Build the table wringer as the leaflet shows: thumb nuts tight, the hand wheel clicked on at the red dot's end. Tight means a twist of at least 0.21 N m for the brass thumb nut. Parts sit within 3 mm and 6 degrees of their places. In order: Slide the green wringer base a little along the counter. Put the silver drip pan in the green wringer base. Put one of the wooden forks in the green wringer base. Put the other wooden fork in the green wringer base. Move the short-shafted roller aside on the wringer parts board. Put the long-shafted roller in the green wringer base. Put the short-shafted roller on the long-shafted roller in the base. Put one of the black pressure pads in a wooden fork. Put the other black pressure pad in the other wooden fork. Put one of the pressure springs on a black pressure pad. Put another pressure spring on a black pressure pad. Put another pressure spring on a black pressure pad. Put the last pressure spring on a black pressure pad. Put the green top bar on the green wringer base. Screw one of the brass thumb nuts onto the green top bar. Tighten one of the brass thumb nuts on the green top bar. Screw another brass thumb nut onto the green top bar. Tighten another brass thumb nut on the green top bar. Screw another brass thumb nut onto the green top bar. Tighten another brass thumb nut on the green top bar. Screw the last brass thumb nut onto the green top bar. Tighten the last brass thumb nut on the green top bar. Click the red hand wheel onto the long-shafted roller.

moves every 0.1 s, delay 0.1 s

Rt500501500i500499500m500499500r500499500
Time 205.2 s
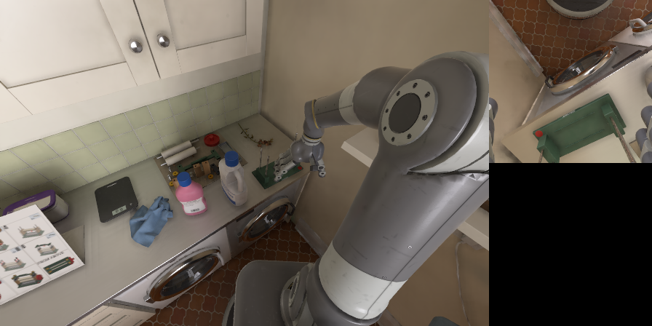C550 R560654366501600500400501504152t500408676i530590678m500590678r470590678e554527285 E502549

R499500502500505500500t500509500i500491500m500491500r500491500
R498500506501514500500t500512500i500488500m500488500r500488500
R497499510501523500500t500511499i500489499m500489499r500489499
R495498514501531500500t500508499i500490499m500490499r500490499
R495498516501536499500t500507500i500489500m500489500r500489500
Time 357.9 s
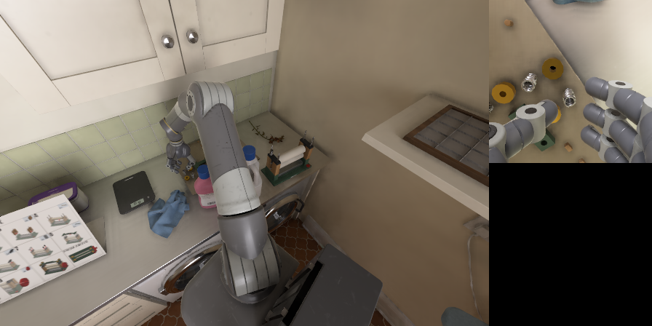C550 R423702412493600499400493500027t500474676i530524678m500524678r470524678e483570358 E451549

R500512500
R500507500
R500504500
R500503499
hold
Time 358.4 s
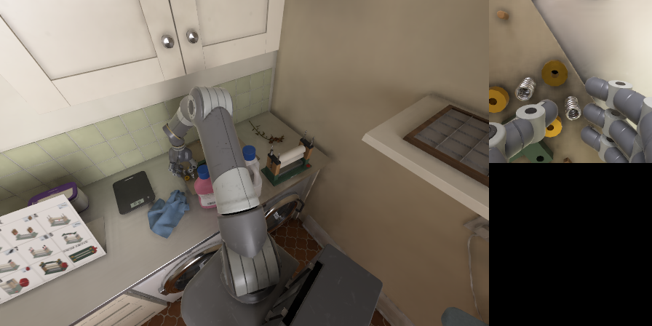C550 R423707412493600499400493499027t500474676i530524678m500524678r470524678e482572359 E451549

hold
hold
Rt500505500i500495500m500495500r500495500
hold
Ri500495500m500495500r500494500
Rt500505500i500494500m500494500r500494500
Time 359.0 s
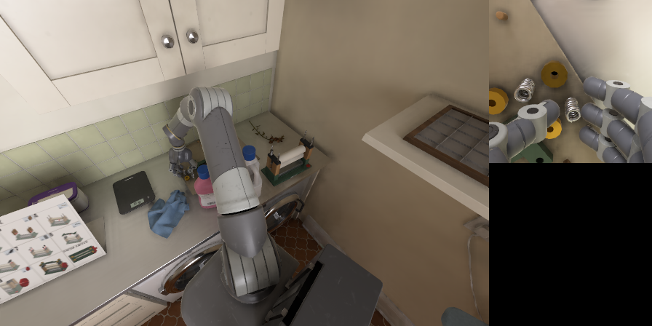C550 R423708412493600499400493499020t500478676i530520678m500520678r470520678e482572359 E451549

Rt500505500m500495500
Rt500501500i500499500m500499500r500499500
Rt500510496i500495498m500494497r500495498
Rt500519491i500491496m500488495r500490496
R500499500t500521490i500490495m500487495r500489495
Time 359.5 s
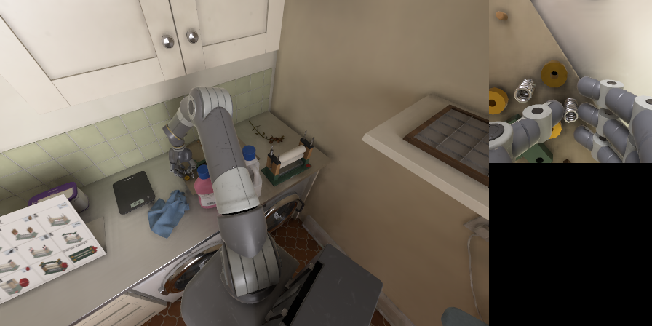C550 R423708412493600499400493499012t500483675i530514677m500518678r470513677e482572359 E451549

R499497500t500517492i500492497m500484494r500492497
R499492500t500512495i500496499m500481493
R500487500t500509497i500499501r500500501
R501481500t500507498i500501501m500483495
R500476500t500506498i500502501m500485495r500502501
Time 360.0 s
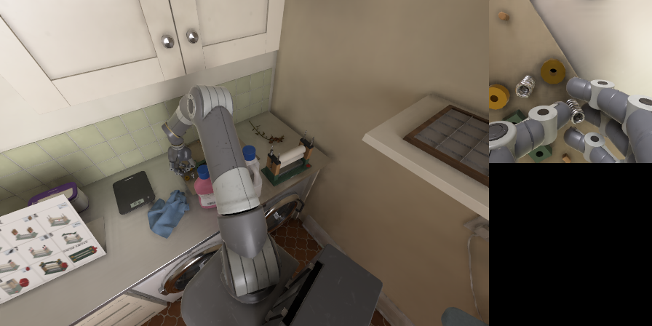C550 R423703412493600499400493499010t500488673i530505674m500521679r470505674e483569357 E451549

R500479500t500504499i500503501m500487496r500503501
R500490499t500502500i500504502m500488496r500504502
Rt500500501i500504502m500490497r500504502
Rt500499500i500504502m500491497r500504502
Ri500503501m500492497r500503501
